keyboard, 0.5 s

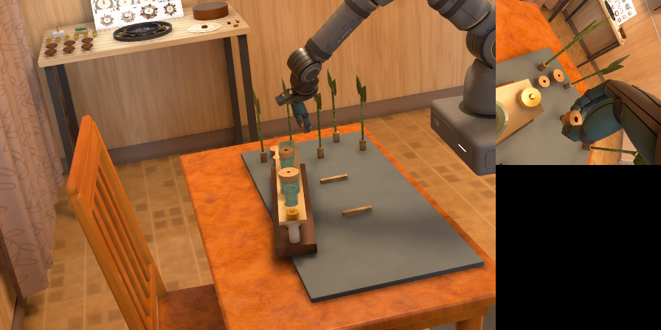R 69 701 1653, 18 98 -1, -25 5 97, 20, tips 13 22 104, 18 56 105, 3 54 106. Base. Camera 845, -5 43 90, 99 11 0

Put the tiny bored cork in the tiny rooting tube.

> a11 r25 s67 i1 q18 x15
